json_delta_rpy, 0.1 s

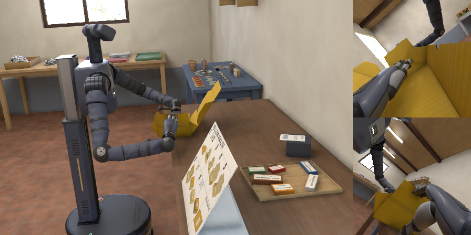R 417 -173 868, 13 89 -44, 6 44 90, 96, tips 15 -12 123, 21 101 126, 4 106 125, -13 107 122, -28 105 102. L 448 27 780, -5 -55 -84, 6 83 -55, 29, tips 56 -104 75, 26 -143 97, 5 -153 101, -18 -145 98, -40 -123 85. Base. Camera 386 -2010 1517, 4 95 -31, 100 -6 -6

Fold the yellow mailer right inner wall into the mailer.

{"left": {"position": {"x": -1.5, "y": -15.0, "z": -2.5}, "rotation": {"roll": -0.4, "pitch": 0.0, "yaw": 0.2}, "grip": 0.30}}
